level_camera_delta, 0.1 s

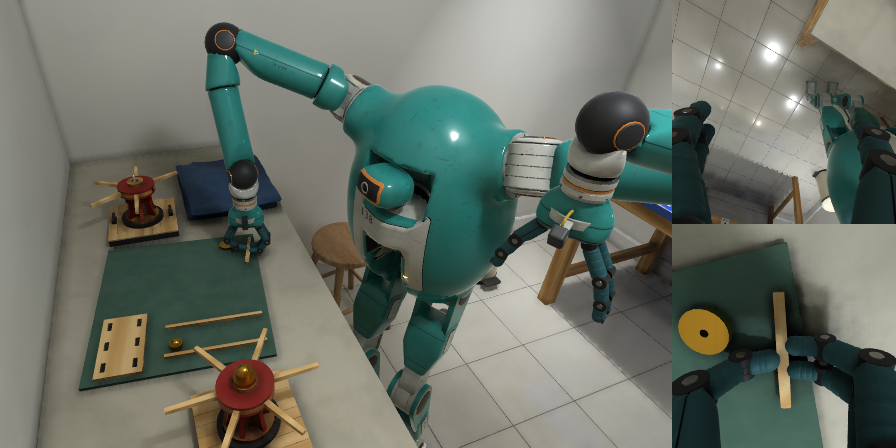R -201 783 992, 0 100 0, 100 0 9, 4, tips 0 -12 129, 12 9 130, -12 10 130. L 316 426 493, 0 100 0, -74 0 67, 126, tips 0 75 145, 12 -74 147, -12 -74 147. Base. Camera 792, 2 57 82, 100 -4 0

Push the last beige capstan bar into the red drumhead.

R500497500500500500496t500508495i500493496m500493496
